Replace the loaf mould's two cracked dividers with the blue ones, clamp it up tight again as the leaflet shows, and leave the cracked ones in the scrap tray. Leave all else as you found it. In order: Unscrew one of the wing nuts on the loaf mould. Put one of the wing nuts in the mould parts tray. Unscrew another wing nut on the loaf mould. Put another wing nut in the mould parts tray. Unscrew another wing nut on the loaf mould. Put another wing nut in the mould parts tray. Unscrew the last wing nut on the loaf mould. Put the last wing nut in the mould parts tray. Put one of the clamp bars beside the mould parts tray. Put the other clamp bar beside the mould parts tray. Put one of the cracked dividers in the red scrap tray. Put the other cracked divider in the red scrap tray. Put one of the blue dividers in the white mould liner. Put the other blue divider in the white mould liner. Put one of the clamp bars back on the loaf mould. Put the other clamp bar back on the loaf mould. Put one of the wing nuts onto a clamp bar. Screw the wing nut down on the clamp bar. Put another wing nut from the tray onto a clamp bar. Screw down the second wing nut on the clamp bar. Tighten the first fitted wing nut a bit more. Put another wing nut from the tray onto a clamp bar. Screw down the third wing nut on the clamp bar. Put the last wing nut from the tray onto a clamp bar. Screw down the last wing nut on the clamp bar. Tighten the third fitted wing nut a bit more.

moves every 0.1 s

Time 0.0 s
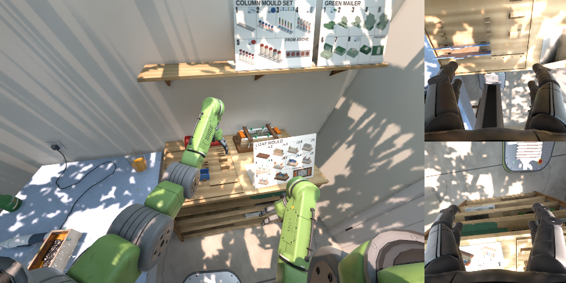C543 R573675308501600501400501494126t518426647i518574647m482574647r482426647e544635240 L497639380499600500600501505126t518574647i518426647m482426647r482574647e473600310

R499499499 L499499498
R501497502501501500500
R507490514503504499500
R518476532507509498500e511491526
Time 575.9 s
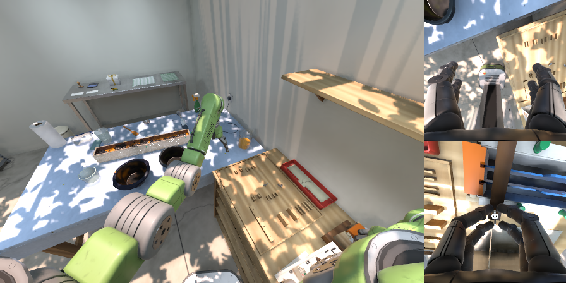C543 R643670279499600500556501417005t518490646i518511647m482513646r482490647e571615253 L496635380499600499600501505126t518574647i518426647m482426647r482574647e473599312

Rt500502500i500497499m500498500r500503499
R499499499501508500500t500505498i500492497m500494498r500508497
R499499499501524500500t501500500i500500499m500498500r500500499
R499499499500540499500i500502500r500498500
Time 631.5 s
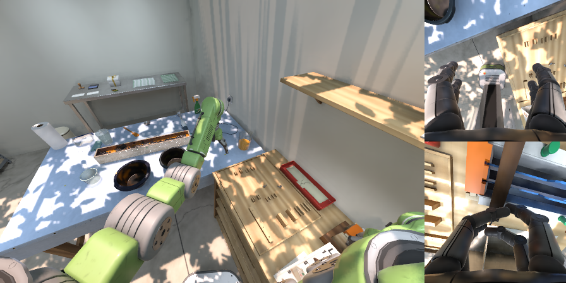C543 R643675279499600500563501423000t518516630i518524647m482488628r482476647e571619253 L496638380499600499600501505126t518574647i518426647m482426647r482574647e473601311

hold
R499495498e501503500 Le501503502
R499491498
R498489499
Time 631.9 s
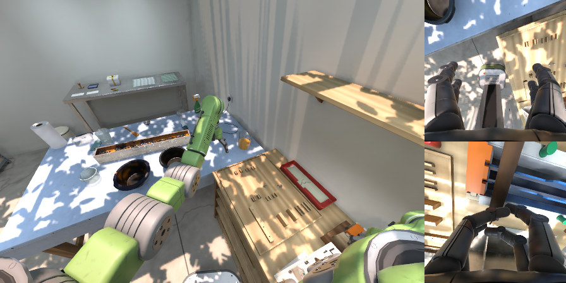C543 R643672279499600500563501423000t518516630i518524647m482488628r482476647e571618253 L496636380499600499600501506126t518574647i518426647m482426647r482574647e473600312

R499488499
R499493499
R499497499
hold
hold
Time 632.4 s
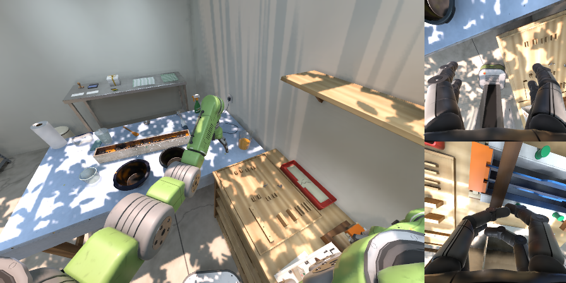C543 R643669279499600500563501423000t518516630i518524647m482488628r482476647e571617253 L496636380499600499600501505126t518574647i518426647m482426647r482574647e473600312

hold
R499499499501517500500t500479513i500489500m500522517r500511500
R499499499501534500500t500468516i500495500m500529518r500505500
R499499498500542500500t500469513i500502500m500534516r500498500
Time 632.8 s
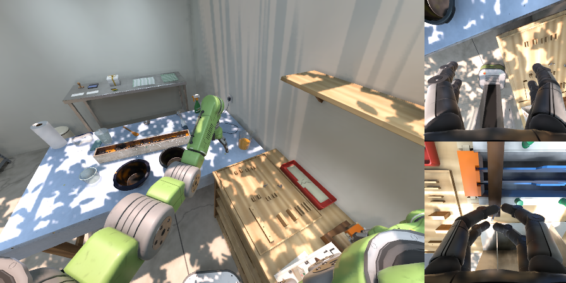C543 R643669279499600501537501407010t518493644i518518647m482508643r482482647e571618253 L496636380499600499600501505126t518574647i518426647m482426647r482574647e473600312

R499499499500539500500t500478505i500506500m500522506r500494500
R499499499500525499500
R499499499t500493501
Rt500496500
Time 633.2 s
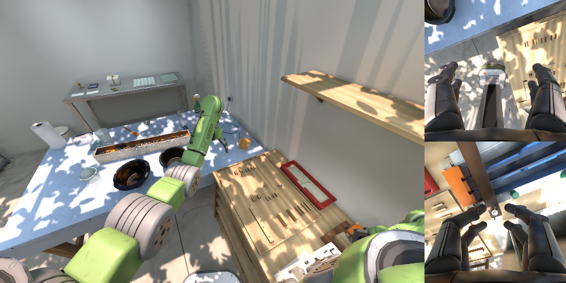C543 R643669279500600501508501400032t518476647i518524647m482524647r482476647e571620253 L496636380499600499600501505126t518574647i518426647m482426647r482574647e473600312

R499499499500500500500t500498500
hold
hold
R499502499500502500500
R500505499500503500500
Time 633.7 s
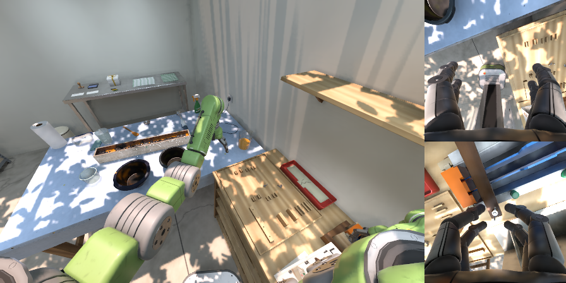C543 R643670279499600501505501400033t518476646i518524647m482524647r482476647e571620253 L496636380499600499600501505126t518574647i518426647m482426647r482574647e473600312

R499506500500503500500
R499505500500503500500
R499503499
hold
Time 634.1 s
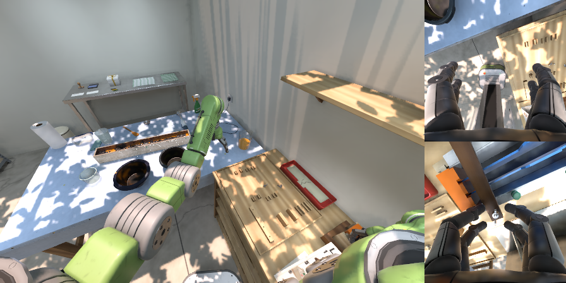C543 R643672279499600501502501400033t518476646i518524647m482524647r482476647e572621253 L496636380499600499600501505126t518574647i518426647m482426647r482574647e473600312

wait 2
Rt500504500i500494500m500495500r500506500
hold
Rt500504500m500495500r500506500
Rt500504500i500494500m500495500r500506500
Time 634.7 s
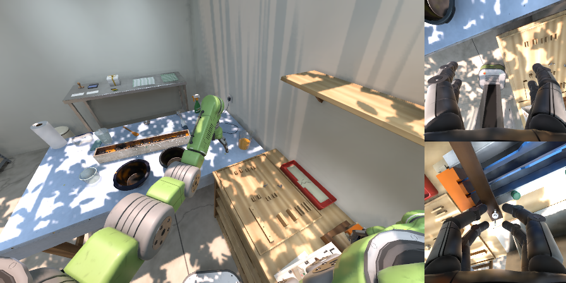C543 R643672279499600501502501400024t518479646i518519647m482520647r482481647e572621253 L496636380499600499600501505126t518574647i518426647m482426647r482574647e473600312

Rt500504500i500494500m500495500r500506500
Rt500504500i500494500m500495500r500506500
Rt500504500i500494500m500495500r500506500
Rt500504500i500495500m500495500
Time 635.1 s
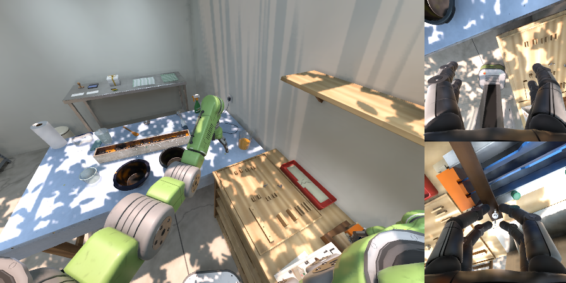C543 R643672279499600501502501400013t518484646i518513647m482515647r482487647e572621253 L496636380499600499600501505126t518574647i518426647m482426647r482574647e473600312

Rt500504500m500495500
Rt500504500
Rt500502499i500495498m500496498r500505498
Rt500505498i500491496m500491496r500510496
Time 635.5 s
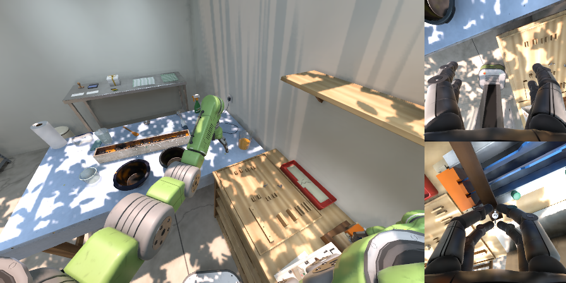C543 R643672279499600501502501400005t518489646i518509647m482510646r482490647e572621253 L496636380499600499600501505126t518574647i518426647m482426647r482574647e473600312

R499499499500504500500t500501500i500498499m500499500r500502499
R499499499500510500500t500503500i500494498m500495499r500506498
R499499499500515500500t500505498i500490495m500491496r500510495
R499499499500517500500t500507497i500488495m500487495r500512495
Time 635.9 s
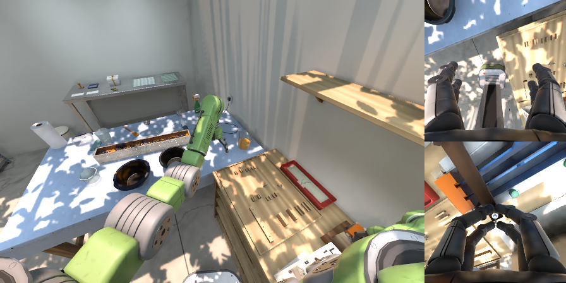C543 R643672279499600501490500401000t518490646i518506645m482509646r482493646e572622253 L496636380499600499600501505126t518574647i518426647m482426647r482574647e473600312

R499499500500517500500t500505498i500493497m500490496r500508497
R499498500500517499500i500496499m500491497r500505498
R499498500500513499500t500504498i500497499m500492496r500503498
R499499500501507500500t500503498i500499499m500493497r500501499
